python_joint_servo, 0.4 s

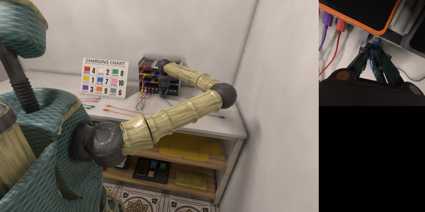R joints 107 58 76 103 93 80 -141, 776 -333 796, 17 1 -99, 10 -100 0, 15. Torso joints 405. Base. Camera -329 -453 1392, 84 11 -54, 15 -99 3
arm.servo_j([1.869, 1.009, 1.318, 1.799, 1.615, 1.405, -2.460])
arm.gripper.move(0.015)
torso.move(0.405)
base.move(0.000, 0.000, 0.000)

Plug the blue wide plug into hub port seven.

arm.servo_j([1.869, 0.985, 1.311, 1.778, 1.611, 1.407, -2.376])
arm.gripper.move(0.005)
